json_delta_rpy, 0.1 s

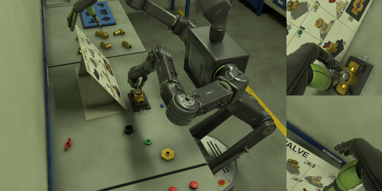R 560 -186 333, 0 0 -100, 100 0 0, 96, tips 15 -12 123, 21 106 124, 4 106 125, -13 107 122, -28 104 102. L 377 -6 97, 0 0 -100, -84 54 0, 2, tips 15 -36 124, 23 -51 125, 6 -55 125, -10 -43 56, -22 -41 51. Base. Camera 630 980 928, -20 -73 -66, -96 28 -1

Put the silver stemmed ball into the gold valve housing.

{"left": {"position": {"x": 0.4, "y": 0.3, "z": -7.6}, "grip": 0.00}}
